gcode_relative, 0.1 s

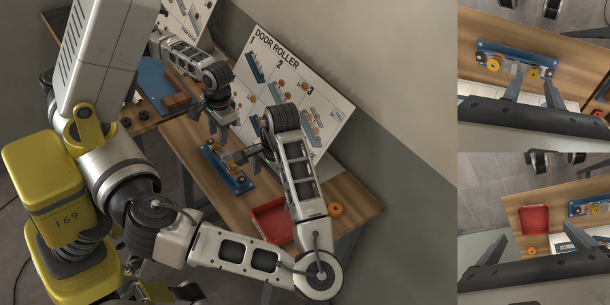R 347 -205 182, 0 0 -100, 0 100 0, 110. L 379 69 93, 0 0 -100, 2 100 0, 42. Base. Camera -83 -646 970, 38 55 -74, 83 -56 1

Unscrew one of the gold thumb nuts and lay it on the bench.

T2 G91 G1 X-0.2 Y0.0 Z-0.6 A0.0 B0.0 C-0.8 S38.0
